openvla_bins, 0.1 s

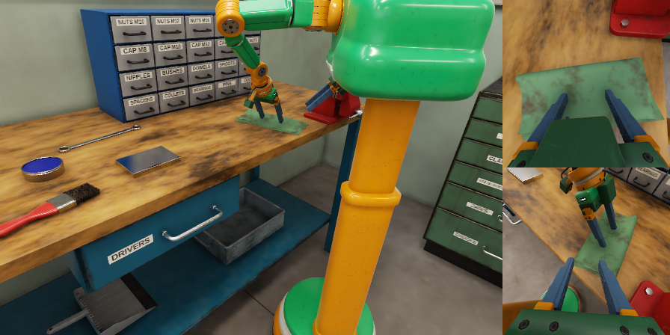R 198 -210 1065, -72 58 38, 8 -47 88, 44. L 74 -185 1161, 25 53 81, 85 28 -45, 68. Camera 1293, 4 -88 -48

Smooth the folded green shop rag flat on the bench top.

128 128 128 128 128 128 140 128 129 129 128 128 128 217
